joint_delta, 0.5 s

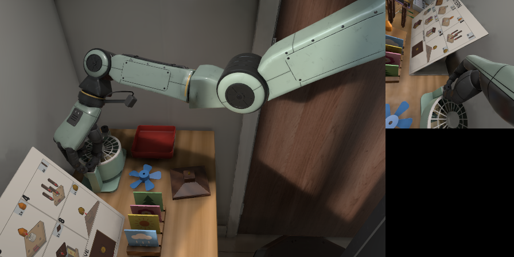R joints 17 45 48 35 -82 -73, 763 -88 867, 0 -1 -100, 59 81 -1, 7, tips 20 37 149, 21 74 151, 8 54 78, -13 51 69. Torso joints 661. Base. Camera 468 411 1426, 3 -76 -65, -100 -4 0

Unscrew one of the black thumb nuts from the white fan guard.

R500498515499489508493t500506498i501492498m500500500r500500500 B500500500
